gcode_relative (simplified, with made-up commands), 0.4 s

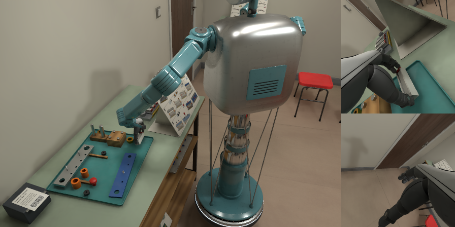R 515 -180 331, 0 0 -100, 100 0 0, 96, tips 15 -12 123, 21 106 124, 4 106 125. L 18 567 53, 0 0 -100, -91 42 0, 76, tips 15 -1 125, 24 -95 125, 6 -90 125. Base. Camera -1029 646 898, 80 -19 -57, -26 -97 -3

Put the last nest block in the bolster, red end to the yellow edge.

T2 G91 G1 X16.8 Y-6.3 Z49.8 A0.0 B0.0 C-4.1 S61.3
